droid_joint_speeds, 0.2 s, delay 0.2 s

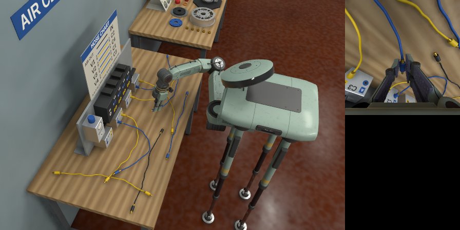R joints 81 107 -68 125 116 -86 4, 602 -46 83, 14 15 -98, -71 70 0, 15. Torso joints 579. Base. Camera 216 1169 1528, 15 -63 -76, -96 -28 4

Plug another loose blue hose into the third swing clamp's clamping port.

[-0.26, 0.03, -0.04, -0.11, -0.19, -0.06, 0.87, 1.00, 0.000, 0.000, 0.000, 0.00]
